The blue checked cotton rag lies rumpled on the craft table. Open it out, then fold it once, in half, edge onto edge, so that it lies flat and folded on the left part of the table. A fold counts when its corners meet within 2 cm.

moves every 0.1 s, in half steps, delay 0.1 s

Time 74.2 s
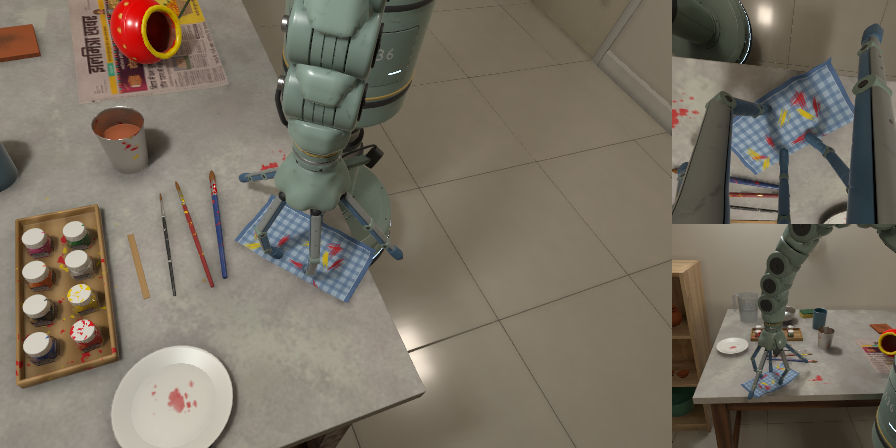C553 R506647347500600500450500413067t500461692i637455667m523532691r477532692l362455666e512521371

R480502535500548500500t500498500
R480504535502548499500t500498500
R481504536502550499500
R480502535500550500500
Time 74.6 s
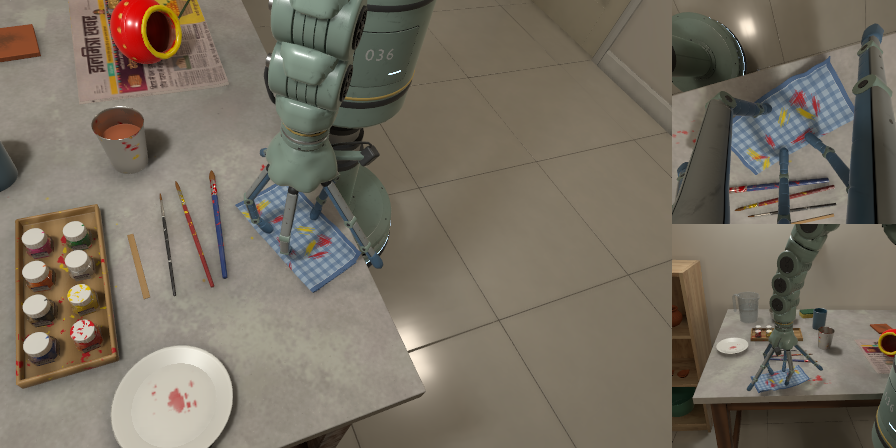C553 R503647355500600500423500436066t500460691i637455667m523532691r477531691l362455666e509519374

R482502532500544500500r499501500
R484502527500536500500
R490502519500526500500
Rr499502500
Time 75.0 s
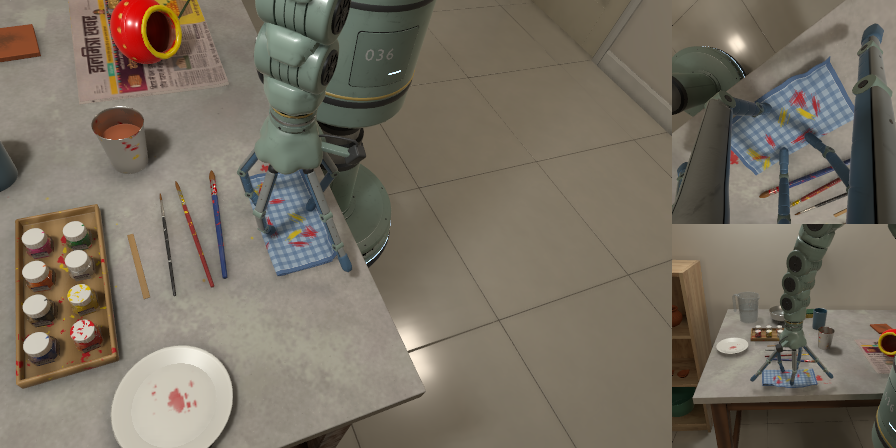C553 R499647362500600499407500464066t500460692i637455667m523532691r477531691l362455666e505518378

Rt500500501
Rt500501500
hold
R499494498
R499482498r499501501
